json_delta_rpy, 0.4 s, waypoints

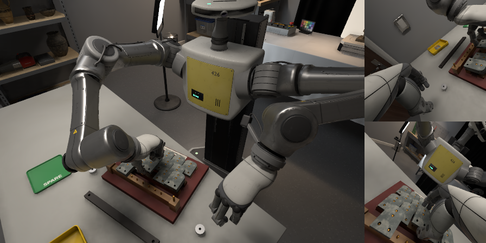R 520 53 77, -8 -1 -100, -99 -12 8, 52, tips 13 16 134, 26 85 136, 7 85 135, -11 46 61. L 527 330 127, 0 -1 -100, -97 23 0, 35, tips 14 -25 134, 25 -76 135, 7 -77 135, -11 -43 71. Base. Camera 771 408 589, -58 -50 -64, -63 78 -4

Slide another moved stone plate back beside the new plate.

{"right": {"position": {"x": -1.2, "y": 2.5, "z": -15.2}, "rotation": {"roll": 0.3, "pitch": 0.1, "yaw": 0.0}, "grip": 0.36, "thumb": {"thumb_x": 0.0, "thumb_y": 8.0, "thumb_z": -1.0}, "index": {"index_x": 0.0, "index_y": -3.5, "index_z": -1.0}, "middle": {"middle_x": -0.2, "middle_y": -3.0, "middle_z": -0.4}, "ring": {"ring_x": 0.0, "ring_y": -0.9, "ring_z": 0.8}}, "left": {"position": {"x": 0.0, "y": -0.4, "z": 0.1}, "rotation": {"roll": 0.1, "pitch": 0.2, "yaw": 0.3}, "grip": 0.35, "thumb": {"thumb_x": 0.5, "thumb_y": 0.1, "thumb_z": -0.8}, "index": {"index_x": 0.0, "index_y": 0.1, "index_z": 0.0}, "middle": {"middle_x": -0.1, "middle_y": 0.0, "middle_z": -0.6}, "ring": {"ring_x": 0.0, "ring_y": 0.0, "ring_z": 0.1}}, "base": {"forward": 0.1, "left": 0.0, "turn_left": 0.0}}
